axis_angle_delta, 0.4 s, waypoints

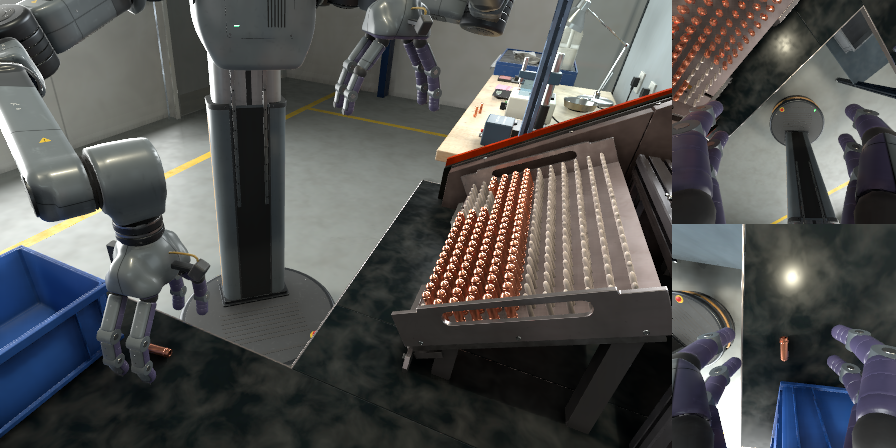R 697 -278 49, 3 3 -100, 81 -58 1, 123, tips 22 -71 176, 22 70 176, -22 70 176, -22 -71 176. L 513 153 340, 0 0 -100, 0 -100 0, 151, tips 22 88 176, 22 -88 176, -22 -88 176, -22 88 176. Camera 1220 -228 546, -79 33 -51, 35 93 7

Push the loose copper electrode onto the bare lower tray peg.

right position: -0.1 0.0 0.0; gripper: 9.7; thumb: 0.0 1.1 0.0; index: 0.0 -1.8 0.0; middle: 0.0 -1.9 0.0; ring: 0.0 1.9 0.0
left position: 0.0 0.0 0.0
